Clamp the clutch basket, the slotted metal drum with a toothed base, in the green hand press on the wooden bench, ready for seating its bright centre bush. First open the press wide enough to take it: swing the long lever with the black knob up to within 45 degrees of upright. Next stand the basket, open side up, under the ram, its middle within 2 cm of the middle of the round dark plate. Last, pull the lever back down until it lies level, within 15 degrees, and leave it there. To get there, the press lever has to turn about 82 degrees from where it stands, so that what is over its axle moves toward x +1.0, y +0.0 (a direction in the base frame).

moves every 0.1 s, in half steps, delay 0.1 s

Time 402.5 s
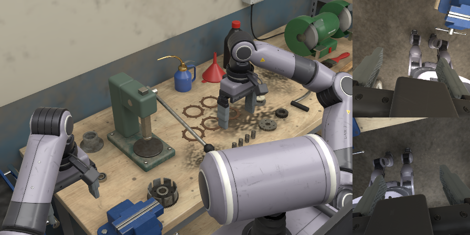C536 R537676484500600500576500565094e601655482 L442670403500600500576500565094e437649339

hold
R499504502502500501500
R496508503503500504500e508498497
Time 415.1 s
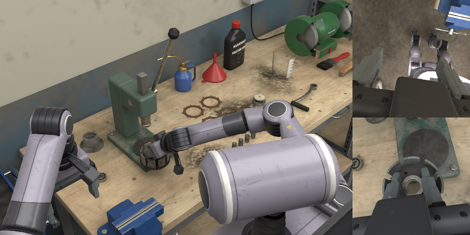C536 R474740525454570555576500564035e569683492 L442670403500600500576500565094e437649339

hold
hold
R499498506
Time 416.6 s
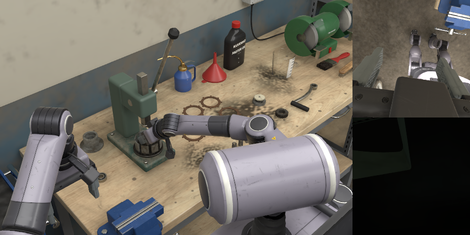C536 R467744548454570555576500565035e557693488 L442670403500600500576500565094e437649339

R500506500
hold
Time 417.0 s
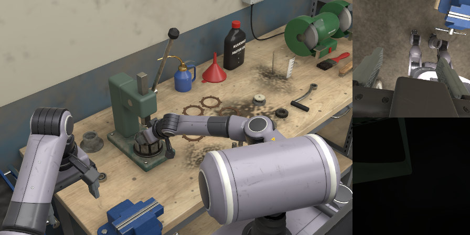C536 R466745548454570555576500564044e556693488 L442670403500600500576500565094e437649339

hold
hold
R504492495
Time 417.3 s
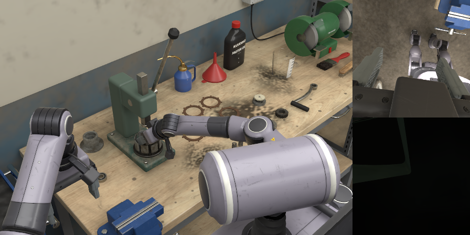C536 R466745548454570555576500564044e556693488 L442670403500600500576500565094e437649339

R510482489
R519466478
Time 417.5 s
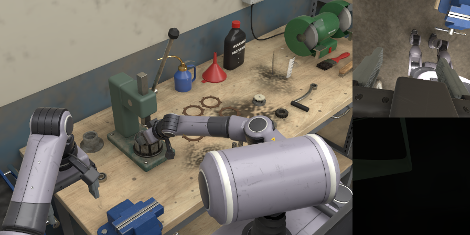C536 R467745548454570555576500565044e557693488 L442670403500600500576500565094e437649339

R526454468
R536446462e554446512
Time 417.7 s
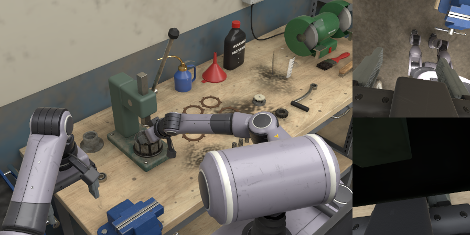C536 R469741546454570555576500565044e560689490 L442670403500600500576500565094e437649339

R543438456
R546428453
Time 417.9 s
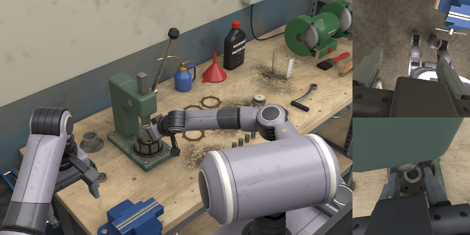C536 R472735541454569555576500565044e566684491 L442670403500600500576500565094e437649339

R548420454500500500500
R542410467506498505500
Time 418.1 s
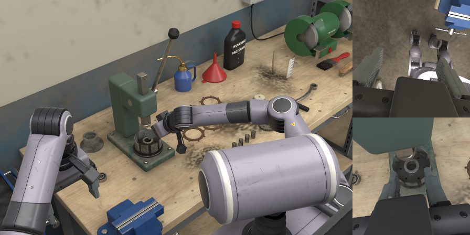C536 R478727536454569555576500565044e573678492 L442670403500600500576500565094e437649339

R534404480511500510500
R531400490512500512500
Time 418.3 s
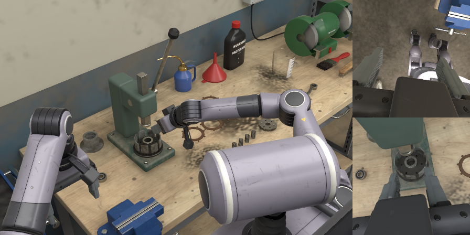C536 R482717532452567557576500565044e580673492 L442670403500600500576500565094e437649339

R533396496514500513518
R534394494516500512500e549466485
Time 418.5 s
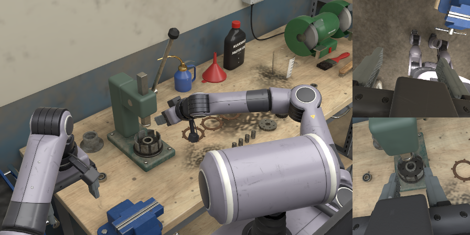C536 R486706531449562560576500565044e586669491 L442670403500600500576500565094e437649339

R533394491516500512500e543468483
R530396492514500513500e540476486
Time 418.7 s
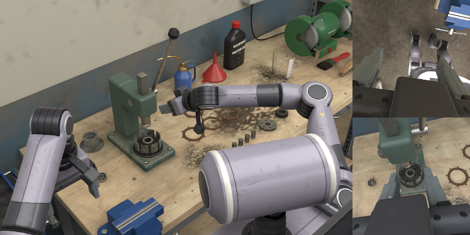C536 R490694530446555563576500565044e591666490 L442670403500600500576500565094e437649339

R529396494514500513500e537478487
R533396496516500512500
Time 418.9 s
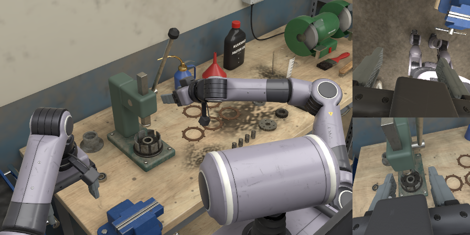C536 R493682529443549566576500565062e596663488 L442670403500600500576500565094e437649339

R533394500518500513500
R520400509514500513500
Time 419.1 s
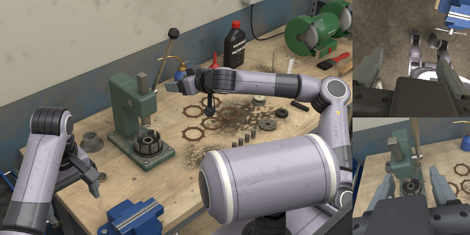C536 R497671529441542569576500565062e600661487 L442670403500600500576500565094e437649339

R502408519511500510500
R483418527508500506500
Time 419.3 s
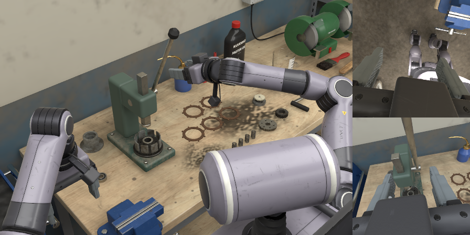C536 R499662529439536571576500565062e603659485 L442670403500600500576500565094e437649339

R472426536
R465440541
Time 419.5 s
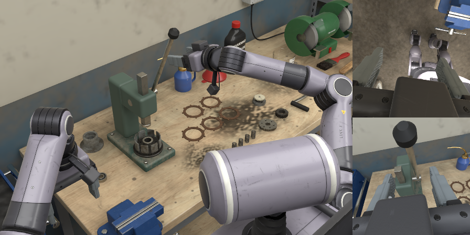C536 R498650532438531572576500565062e600657485 L442670403500600500576500565094e437649339

R465454541
R474472532
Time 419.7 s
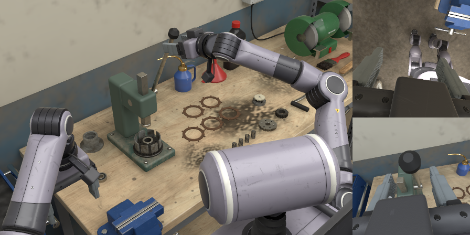C536 R494643537438531572576500565062e593655484 L442670403500600500576500565094e437649339

R486484520
R495492511
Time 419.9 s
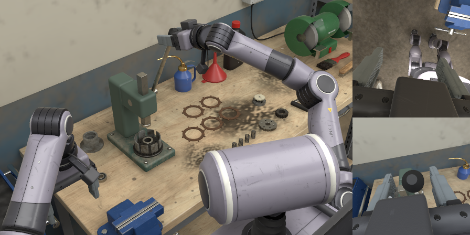C536 R491640541438531572576500565062e588654483 L442670403500600500576500565094e437649339

hold
hold
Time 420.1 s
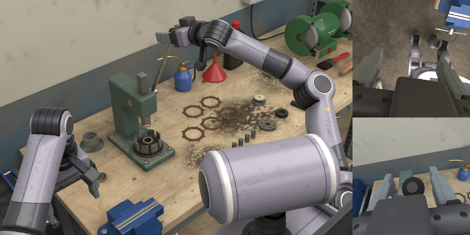C536 R490638542438531572576500565062e586654483 L442670403500600500576500565094e437649339

R500502500500500500460
R502500501500502500460
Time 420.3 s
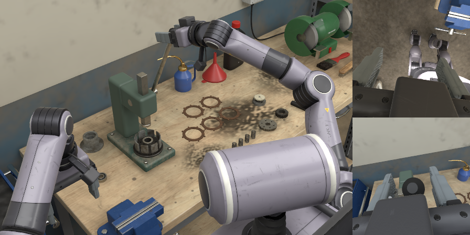C536 R490639542438531572576500565062e586654483 L442670403500600500576500565094e437649339

R501500503500502500460
R499500502500500500500
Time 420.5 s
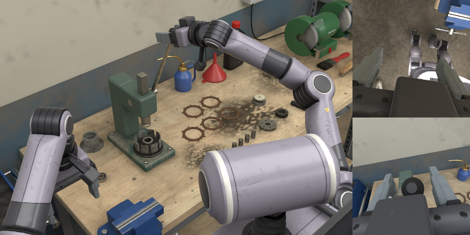C536 R491639542439531573576500565061e586654483 L442670403500600500576500565094e437649339

R500502500500500500471
hold
